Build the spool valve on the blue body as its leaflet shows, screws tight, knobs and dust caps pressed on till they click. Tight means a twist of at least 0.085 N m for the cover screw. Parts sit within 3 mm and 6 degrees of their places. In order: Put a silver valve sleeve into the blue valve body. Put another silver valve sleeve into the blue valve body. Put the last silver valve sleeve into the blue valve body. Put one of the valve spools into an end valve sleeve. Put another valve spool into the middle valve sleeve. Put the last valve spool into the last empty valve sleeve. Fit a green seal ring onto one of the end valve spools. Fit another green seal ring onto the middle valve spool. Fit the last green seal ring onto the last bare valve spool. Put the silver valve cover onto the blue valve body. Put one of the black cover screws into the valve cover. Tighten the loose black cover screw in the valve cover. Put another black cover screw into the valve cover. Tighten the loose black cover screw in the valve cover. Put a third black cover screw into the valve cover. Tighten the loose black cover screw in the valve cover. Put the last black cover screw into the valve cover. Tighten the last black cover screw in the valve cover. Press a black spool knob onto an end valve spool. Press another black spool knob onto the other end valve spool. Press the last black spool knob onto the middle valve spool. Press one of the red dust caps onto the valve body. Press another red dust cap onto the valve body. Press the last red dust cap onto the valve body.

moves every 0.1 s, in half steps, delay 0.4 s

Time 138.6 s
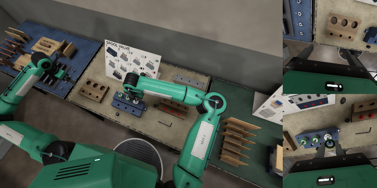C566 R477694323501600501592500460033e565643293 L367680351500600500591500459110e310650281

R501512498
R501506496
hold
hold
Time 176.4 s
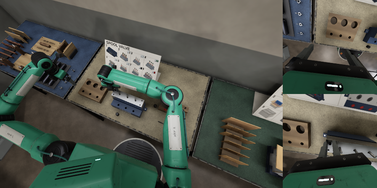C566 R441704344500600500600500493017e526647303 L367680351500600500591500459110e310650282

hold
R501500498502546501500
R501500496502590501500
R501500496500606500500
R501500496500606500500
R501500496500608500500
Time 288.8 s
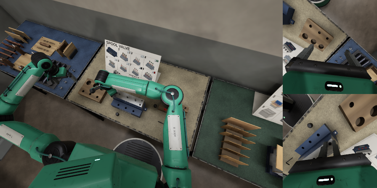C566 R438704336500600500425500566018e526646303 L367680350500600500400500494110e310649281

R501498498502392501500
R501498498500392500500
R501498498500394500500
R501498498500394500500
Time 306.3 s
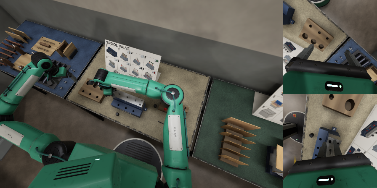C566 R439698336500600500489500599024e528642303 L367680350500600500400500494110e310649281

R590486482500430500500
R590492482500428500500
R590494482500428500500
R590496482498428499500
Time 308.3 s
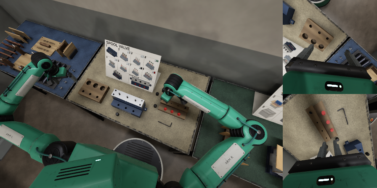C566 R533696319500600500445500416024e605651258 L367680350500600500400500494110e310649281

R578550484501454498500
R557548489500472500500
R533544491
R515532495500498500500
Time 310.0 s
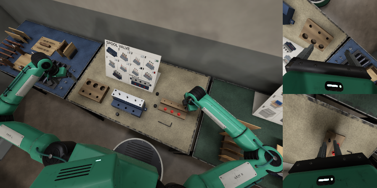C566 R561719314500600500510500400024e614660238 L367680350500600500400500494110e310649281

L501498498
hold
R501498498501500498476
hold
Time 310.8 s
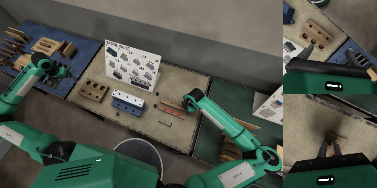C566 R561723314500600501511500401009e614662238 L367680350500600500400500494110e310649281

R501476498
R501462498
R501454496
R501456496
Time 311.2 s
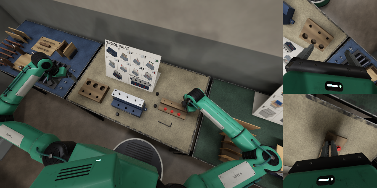C566 R561723314500600500511500401009e614661238 L367680350500600500400500494110e310649281

R501464498
R501476498
R499486497
hold
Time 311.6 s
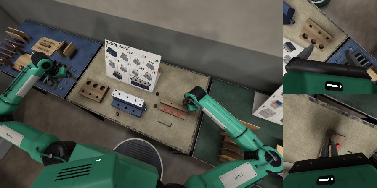C566 R561715314500600501511501401009e615658238 L367680350500600500400500494110e310649281

R501498498
hold
hold
R478490501500496500500
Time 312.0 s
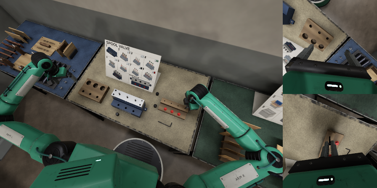C566 R561710314500600500511500401009e615657238 L367680350500600500400500494110e310649281

R454482503500488500500
R430474506500468500500
R414468507500446500500e473482563
R407464509500434500500
R409464510500430500500
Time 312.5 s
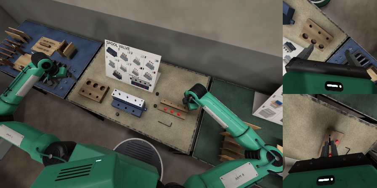C566 R557709315500600500515500401009e614657241 L367680350500600500400500494110e310649281

R411464510500428500500
R414464509499426502500
R414462509499428502500
R414460509500428500500
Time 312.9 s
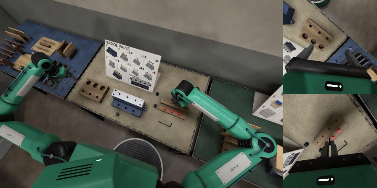C566 R538702317501600500556500417009e607653255 L367680350500600500400500494110e310650281

R414460509500428500500
R414460507500428500500
R414462507502428501500
R416464508502430501500
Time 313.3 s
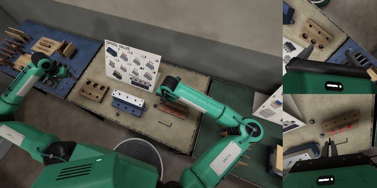C566 R519694320500600500591500459009e596650269 L367680350500600500400500494110e310650281

R419468507499438502500e435476549
R423476506499450502500e437480543
R443498505500470500500e454500532
R466518500502486501500
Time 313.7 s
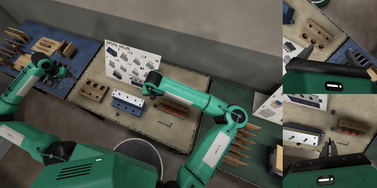C566 R500686322500600500599500511009e583646282 L367680350500600500400500494110e310650281

R485524499
R497520497
R501510498500500500500
R503506497
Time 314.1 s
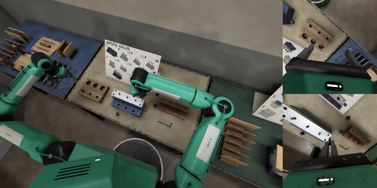C566 R487685323500600500594500535009e573645289 L367680350500600500400500494110e310649281

hold
hold
R501498498
hold
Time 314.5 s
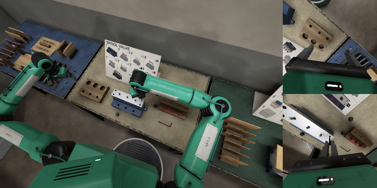C566 R487689323500600500593500536009e573646289 L367680350500600500400500494110e310649281

hold
R503502497
R503508497
R503512497
R501514498
R501514498
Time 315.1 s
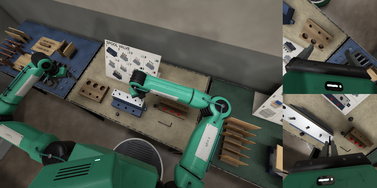C566 R487689323500600500593500536009e573647289 L367680350500600500400500494110e310649281

R501512498
R503510497
R503510497
hold
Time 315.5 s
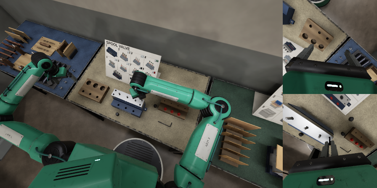C566 R487692323500600500593500536009e573649289 L367680350500600500400500494110e310649281

hold
hold
R501508496
R501520496
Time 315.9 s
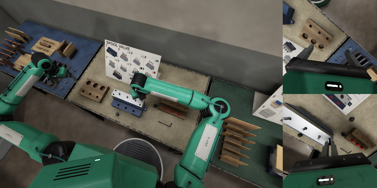C566 R487694323500600500593500536009e573650289 L367680350500600500400500494110e310649281

R501530496
R501532498
R499528497
R499520497
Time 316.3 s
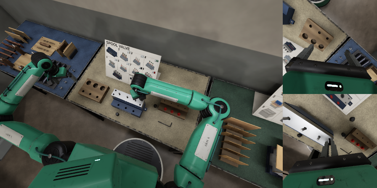C566 R487697323500600500593500536009e573651289 L367680350500600500400500494110e310649281

R501512496
R501506496
R501502498
hold
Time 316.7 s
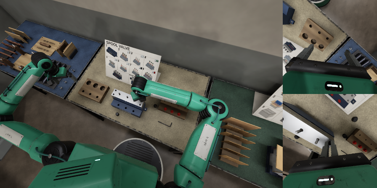C566 R487703323500600500593500536009e573654289 L367680350500600500400500494110e310649281

hold
R501502498500544500500
R503502499500588500500
R503504499500606500500
R503504499500608500500
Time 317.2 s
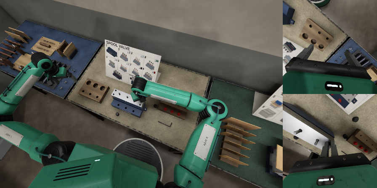C566 R487704323500600500593500536009e573655289 L367680350500600500400500494110e310649281

R503504499500610500500
R503504499500610500500
R503504499500608500500
R503504499500608500500
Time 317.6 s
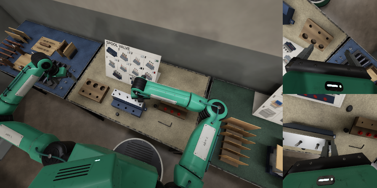C566 R487704323500600500597500477009e573656289 L367680350500600500400500494110e310649281

R503504499500610500500e497502501
R503504499500610500500
R503504499500608500500
R503504497500608500500
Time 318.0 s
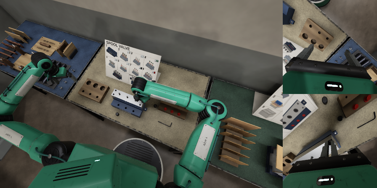C566 R487704323500600500552500414009e573657289 L367680350500600500400500494110e310649281

R503504497501610498500
R503504497501608498500
R503504497500608500500
R503504497500610500500
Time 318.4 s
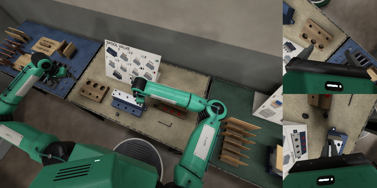C566 R487704323500600500475500403009e573657289 L367680350500600500400500494110e310649281

R503504497500610500500
R503504497500608500500
R503504497500608500500e497502501
R503502497500608500500
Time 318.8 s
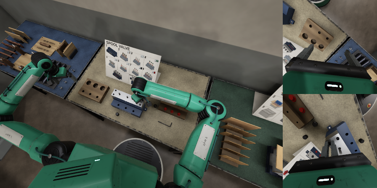C566 R487704323500600500413500450009e573658289 L367680350500600500400500494110e310649281

R501502496500608500500
R501502496498610499500
R501500498498610499500
R501500498500608500500
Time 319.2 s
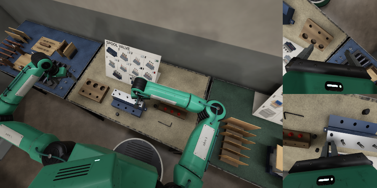C566 R487704323500600500404500526009e573658289 L367680350500600500400500494110e310649281

R501500498500608500500
R501500498500602500515
R501500498500564500510
R501500498500524500500
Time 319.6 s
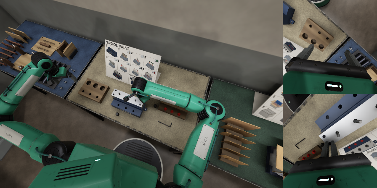C566 R487704323500600500451500587009e573660289 L367680350500600500400500494110e310649281

hold
R503498497502492501500
R503498497502456501500
R503498497500416500500
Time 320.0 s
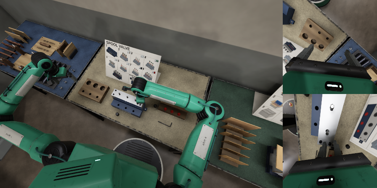C566 R487704323500600500507500600019e572661289 L367680350500600500400500494110e310649281

R501498498500396500500
R501498498500392500500
R501498498500392500500
R501498496500392500500
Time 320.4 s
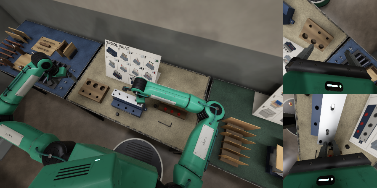C566 R487704323500600500486500599019e573660289 L367680350500600500400500494110e310649281

R501498496500392500500
R501498496500392500500
R501500498500392500500
R501500498500392500500
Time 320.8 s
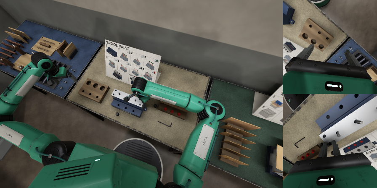C566 R487704323500600500420500559019e573659289 L367680350500600500400500494110e310649281

R501498498500390500500
R501496496499390502500
R501498496499392502500
R503498499502392501500
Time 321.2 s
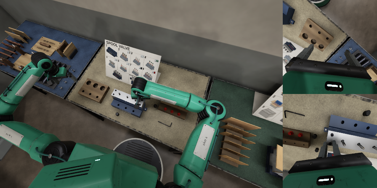C566 R487704323501600500401500484019e573658289 L367680350500600500400500494110e310649281

R503498499502392501500
R501498498500392500500
R501500496500392500500
R501500496500392500500
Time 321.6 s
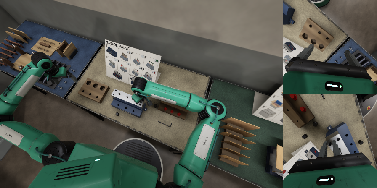C566 R487704323500600500443500418019e573657289 L367680350500600500400500494110e310649281

R501498496500392500500
R501498498500392500500
R501498498500392500500
R501498498500392500500
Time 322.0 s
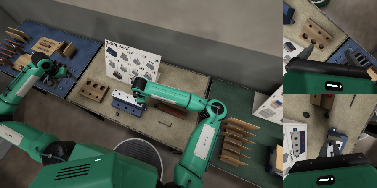C566 R487704323500600500519500402019e574656289 L367680350500600500400500494110e310649281

R501498496500392500500
R501498496500398500500
R501498498500436500500
R501498498500476500500
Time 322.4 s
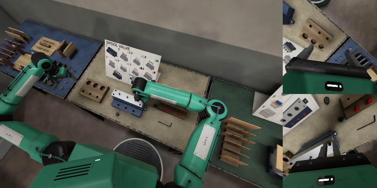C566 R487704323500600500584500446019e573656289 L367680350500600500400500494110e310649281

hold
R501498496500500500482
hold
hold
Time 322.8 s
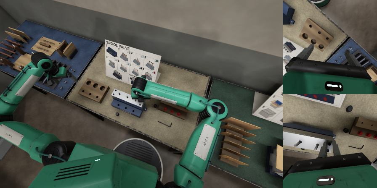C566 R487704323500600500600500501019e573655289 L367680350500600500400500494110e310649281

hold
hold
hold
R503498499500546500500
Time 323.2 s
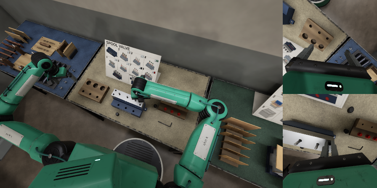C566 R487704323500600500600500502009e573655289 L367680350500600500400500494110e310649281

R503500499500590500500
R503498499500608500500
R503498499500610500500
R503498499500610500500
R503498499501610498500
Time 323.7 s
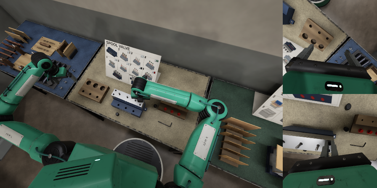C566 R487704323500600500596500471009e573656289 L367680350500600500400500494110e310649281

R503498497501610498500
R503498497501610498500
R503498497500608500500
R503498497500608500500
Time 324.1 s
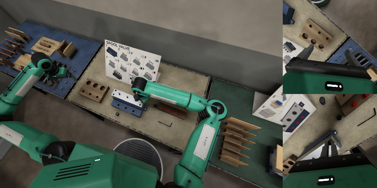C566 R487704323500600500546500411009e573656289 L367680350500600500400500494110e310649281

R503498497500608500500
R503498499501608498500
R503498499501608498500e499494502
R503498499500608500500
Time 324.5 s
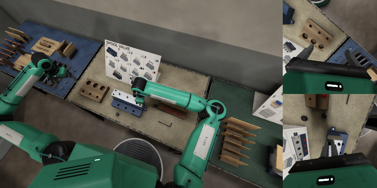C566 R487704323500600500467499406009e573657289 L367680350500600500400500494110e310649281

R503498497500608500500
R503498497501608498500
R503498497501608498500
R503498497500608500500
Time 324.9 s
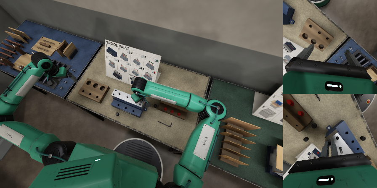C566 R487704323500600499409500458009e573657289 L367680350500600500400500494110e310650281

R503498497500608500500
R503498497501608498500
R503498499501610498500
R503498499500608500500
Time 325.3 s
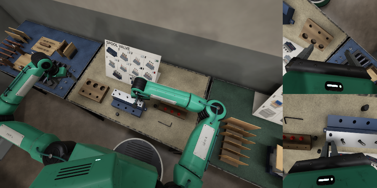C566 R487704323500600500407500536009e573658289 L367680350500600500400500494110e310650281

R503498499500608500500
R503498499500602500514
R503498499500564500509
R501498496500524500500
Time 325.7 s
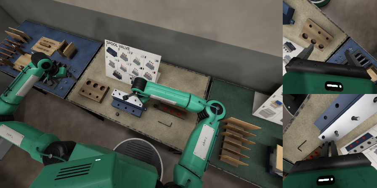C566 R487704323500600500460500592009e573659289 L367680350500600500400500494110e310650281

hold
R499498496500492500500
R501498498500454500500
R501498498500414500500
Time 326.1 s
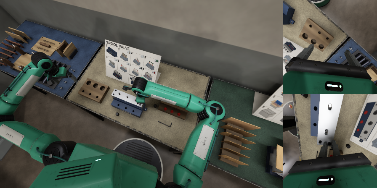C566 R487704323500600500508500600018e573660289 L367680350500600500400500494110e310650281

R501498498500396500500
R501498496500394500500
R501498496502392501500
R501498498502392501500
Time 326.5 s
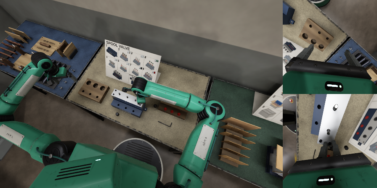C566 R487704323500600500476500597018e573659289 L367680350500600500400500494110e310650281

R501498498500392500500
R501498498500392500500
R503498499500392500500
R503498499500392500500
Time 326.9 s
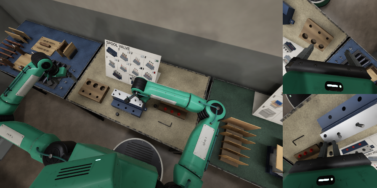C566 R487704323500600500414500551018e573659289 L367680350500600500400500494110e310650281

R501498496500392500500
R501498496502392501500
R501498498501392503500
R501498498500392500500
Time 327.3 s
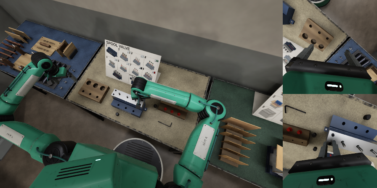C566 R487704323500600499403500475018e573658289 L367680350500600500400500494110e310650281

R501498496500392500500
R501498496500392500500
R501500496500392500500
R501500498500392500500
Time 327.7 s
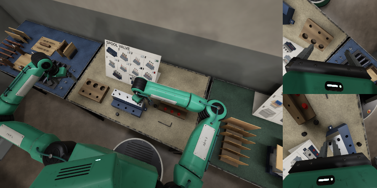C566 R487704323500600500451500413018e573657289 L367680350500600500400500494110e310650281

R501498498500392500500
R501498496500392500500
R501498496500392500500
R501498498500392500500
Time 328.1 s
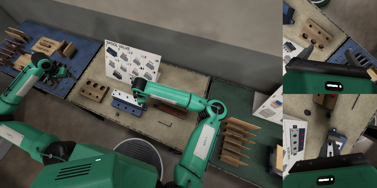C566 R487704323500600500528500404018e573656289 L367680350500600500400500494110e310650281

R501498498500392500500
R501498496500400500500
R503498497500436500500
hold
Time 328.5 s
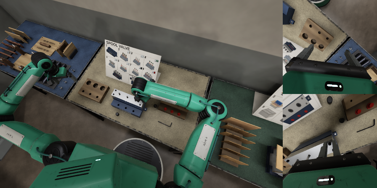C566 R487704323500600500588500453018e573656289 L367680350500600500400500494110e310650281

R501498498
R501498498500500500482
hold
hold
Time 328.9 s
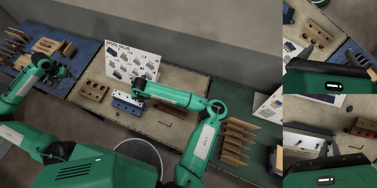C566 R487704323500600500600500499018e574656289 L367680350500600500400500494110e310650281

hold
hold
hold
R503500499500546500500
